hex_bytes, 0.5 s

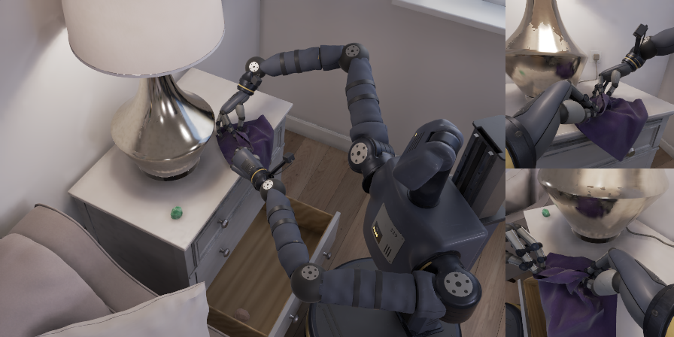R -45 1241 1248, 18 84 -51, -97 8 -21, 0, tips 18 43 123, 26 53 126, 5 44 123, -6 99 123, -29 73 109. L -6 1222 1140, 2 60 80, 80 46 -37, 0, tips 14 -42 126, 25 -48 125, 6 -52 128, -10 -43 56, -22 -42 51. Camera 2007, 1 75 66, 100 -1 0

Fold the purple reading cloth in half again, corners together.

7847E77B39A7794582FFF8008008008008008008008008008008008008097F8801800800800800800800FFF800800800800800800800800800800800800800800800
